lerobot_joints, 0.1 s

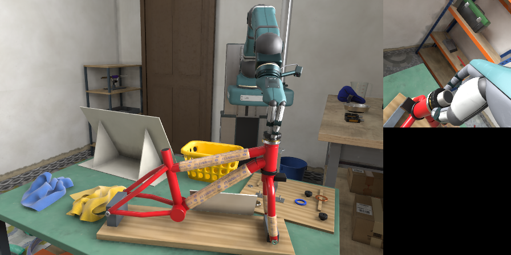R joints 5 50 64 29 0, 794 -47 1051, 0 0 -100, 100 -9 0, 23, tips 15 20 124, 15 72 125, 6 45 64. Torso joints 702. Base. Camera 1470 -212 1234, -97 -6 -26, -6 100 2
{"j1.pos": 4.9, "j2.pos": 50.3, "j3.pos": 64.4, "j4.pos": 28.5, "j5.pos": 0.2, "grip.pos": 24, "thumb_x.pos": 15.4, "thumb_y.pos": 20.0, "thumb_z.pos": 124.1, "index_x.pos": 15.3, "index_y.pos": 71.7, "index_z.pos": 124.8, "middle_x.pos": 6.3, "middle_y.pos": 44.6, "middle_z.pos": 63.7, "t1.pos": 702.1, "forward.pos": 0.0, "left.pos": 0.0, "turn_left.pos": 0.0}

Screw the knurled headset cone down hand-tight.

{"j1.pos": 4.9, "j2.pos": 50.3, "j3.pos": 64.4, "j4.pos": 28.5, "j5.pos": 0.2, "grip.pos": 24, "thumb_x.pos": 15.4, "thumb_y.pos": 16.0, "thumb_z.pos": 124.1, "index_x.pos": 15.3, "index_y.pos": 75.7, "index_z.pos": 124.8, "middle_x.pos": 6.3, "middle_y.pos": 44.6, "middle_z.pos": 65.7, "t1.pos": 702.0, "forward.pos": 0.0, "left.pos": 0.0, "turn_left.pos": 0.0}
